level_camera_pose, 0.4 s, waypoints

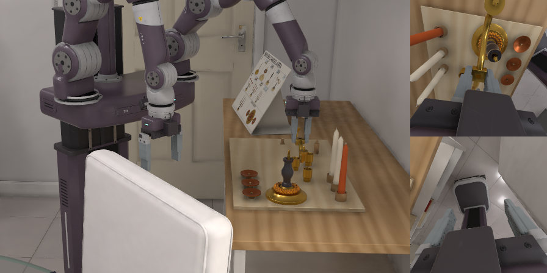R -105 555 1459, 0 100 0, -70 0 -71, 94. L 289 560 1674, 0 100 1, -100 0 5, 26. Base. Camera 751, 1 32 95, 100 -2 0
R474639615500600500430500429094 L572640668500600501400500505026 B500500500

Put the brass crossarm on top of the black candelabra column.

L569640659500600500400500506000
